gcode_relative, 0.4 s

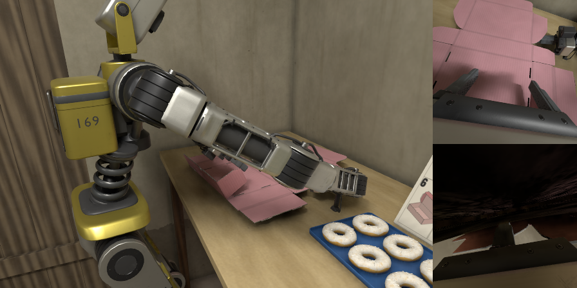R 581 -101 22, 21 91 -36, -97 23 0, 0. L 362 31 98, 71 -6 -70, -8 -100 0, 110. Base. Camera -119 -773 477, 43 84 -32, 88 -47 -5

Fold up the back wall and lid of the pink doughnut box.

T2 G91 G1 X4.3 Y2.5 Z-37.5
